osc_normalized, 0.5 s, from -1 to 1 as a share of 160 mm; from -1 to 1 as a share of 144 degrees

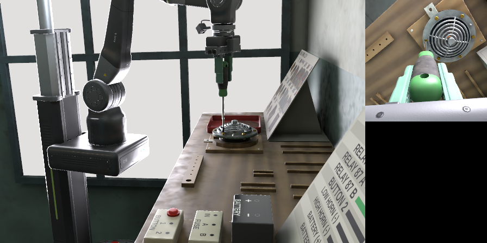R 550 -110 223, 0 0 -100, 32 95 0, 31. Base. Camera 893 -1253 378, -38 90 -23, 92 38 -4

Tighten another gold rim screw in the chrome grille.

[-0.009, -0.013, -0.030, 0.000, 0.001, -0.323, 0.61, 0.000, 0.000, 0.000]
